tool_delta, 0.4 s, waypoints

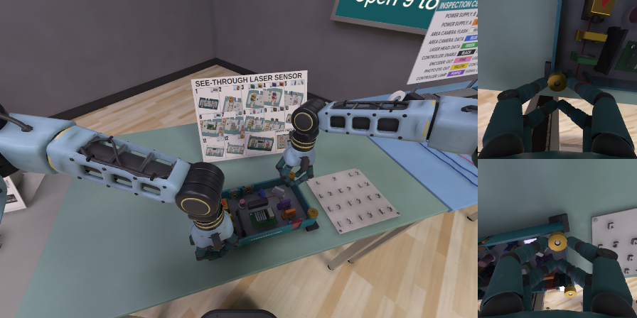R 169 477 358, 1 100 -9, 100 0 7, 24, tips 18 -19 130, 19 20 131, -19 7 126, -19 -7 126. L -54 476 154, 3 100 -8, 92 0 38, 23, tips 19 19 131, 19 -20 131, -19 -6 126, -19 7 127. Base. Head 0 47. Camera 548, 0 73 68, 100 0 0

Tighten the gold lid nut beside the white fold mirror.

R504511498494500422507t500497500i500504500m500506501r500494501 L505513499493500410511t500506500i500496500m500485504r500514503 B500500500 E500500
